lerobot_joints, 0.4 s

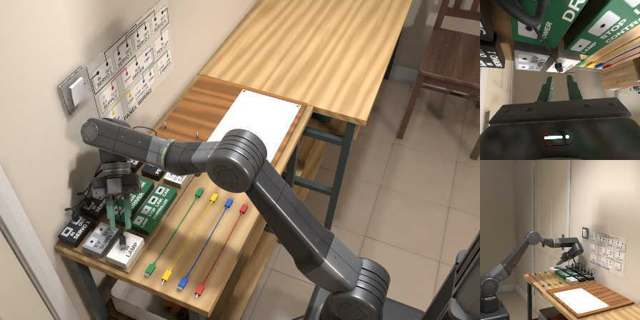R joints 1 53 39 45 112 68, 642 93 79, -39 65 -65, -86 -50 2, 27. Torso joints 251. Base. Camera 99 615 1045, 27 -63 -72, -91 -40 1
{"j1.pos": 0.6, "j2.pos": 52.7, "j3.pos": 39.1, "j4.pos": 44.6, "j5.pos": 112.2, "j6.pos": 68.3, "grip.pos": 24, "t1.pos": 251.0, "forward.pos": 0.0, "left.pos": 0.0, "turn_left.pos": 0.0}

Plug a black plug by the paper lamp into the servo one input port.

{"j1.pos": -0.4, "j2.pos": 53.0, "j3.pos": 43.0, "j4.pos": 43.8, "j5.pos": 108.5, "j6.pos": 65.9, "grip.pos": 24, "t1.pos": 251.1, "forward.pos": 0.0, "left.pos": 0.0, "turn_left.pos": 0.0}
